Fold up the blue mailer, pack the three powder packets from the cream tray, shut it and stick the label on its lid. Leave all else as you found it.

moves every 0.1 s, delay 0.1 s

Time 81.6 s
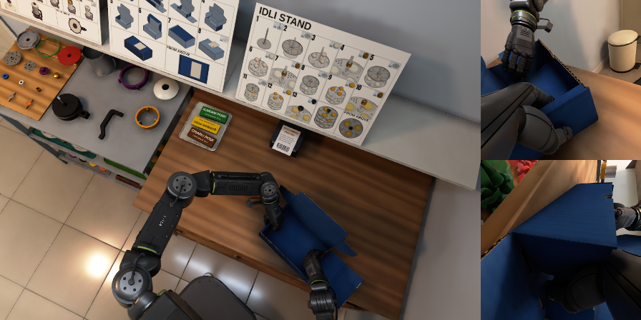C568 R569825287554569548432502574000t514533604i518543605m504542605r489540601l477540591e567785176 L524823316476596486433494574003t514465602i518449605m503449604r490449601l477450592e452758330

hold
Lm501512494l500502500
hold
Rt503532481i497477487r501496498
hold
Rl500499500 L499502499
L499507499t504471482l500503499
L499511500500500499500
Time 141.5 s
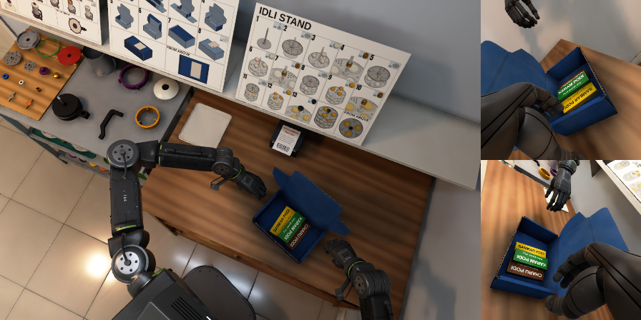C568 R569770285501600501460499592016t513524604i518553605m503553605r489554602l477556592e579735191 L506792341505600503412503547064t513499605i518423606m503422605r489422603l477421590e411738348

R490448540501507499500t500503500i500495500m500495500r500495500l500495500 L487484516504501500500t500503500m500497500
R492459547501506499500t500504500r500495500l500495500 L490487513503501500500
R494470553501505499500t500504500i500495500m500495500r500495500l500495500 L493490509
R495481561t500504500i500495500m500495500r500495500l500495500e490485560 L495494505
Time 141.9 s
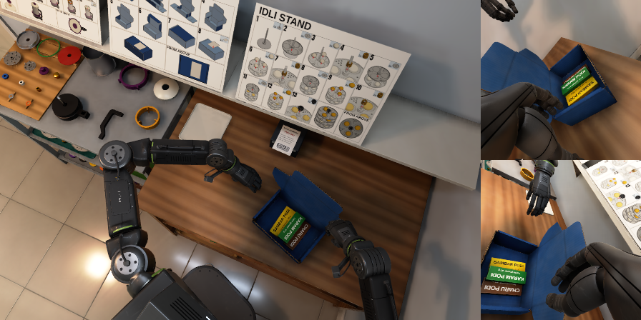C568 R567755300502600502467499594007t513528604i518548605m503548605r489549602l477550592e578728206 L502788346506600507412502548069t513502604i518420606m503420605r489419603l477419589e407737347

R496490566501503500500t500504500i500495500m500495500r500495500l500495500e485488566 L497497503
R496496570t500504500i500495500m500495500r500495500l500495500
R497499566502502499500t499504500l500497500
R497500547502502499500t499504500
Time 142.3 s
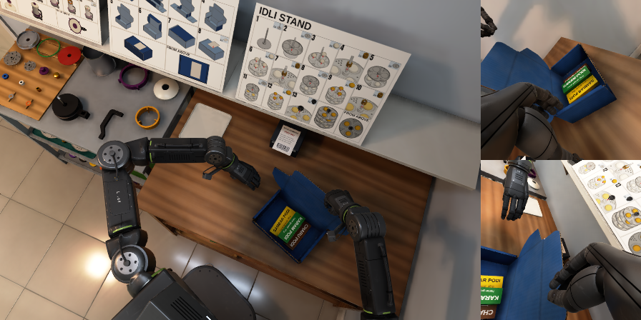C568 R565753322501600501469499595000t513532604i518543606m503542605r489543602l477544592e573724227 L501787347506600507412501548069t513502604i518420606m503419605r489419603l477419589e407737347

R498501525t500504500 L499499498
Rt501505498i500496498m500499499
Rt501510496i499493497m500497498
Rt502514494i499491497m500496498
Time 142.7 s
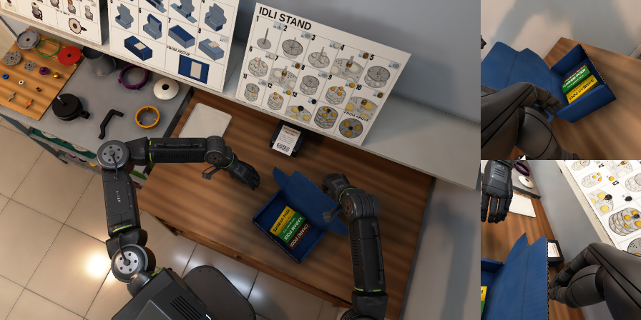C568 R565753329502600503471498596000t512535604i518542605m503541605r489542602l477544592e570725233 L501787347506600507412502548069t513502604i518420606m503419605r489419603l477419589e406737347

Rt502514494
hold
Ri499491496
L501499498
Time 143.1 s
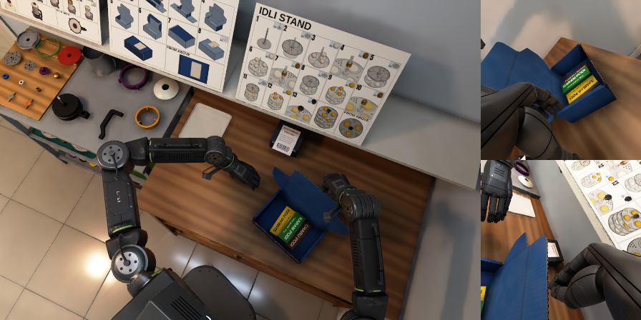C568 R565753329502600503471498596000t512537603i518542605m503541605r489542602l477544592e570725233 L501787347506600507412502548069t513502604i518420606m503419605r489419603l477419589e406737347

hold
Ri498492497
hold
hold
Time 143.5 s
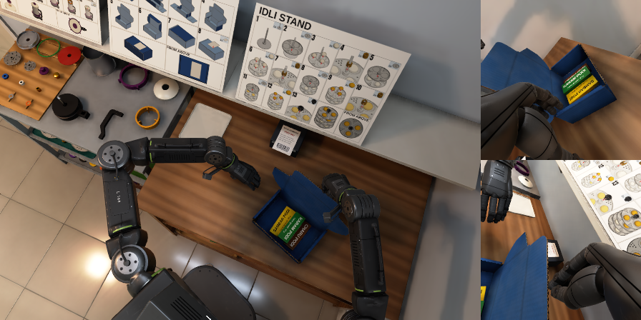C568 R565753329502600503471498596000t512538603i518542606m503541605r489542602l477544592e570725233 L502787347506600507412502548069t513502604i518420606m503419605r489419603l477419589e407737347

R501505496
R501509494
R502509494
R501506496
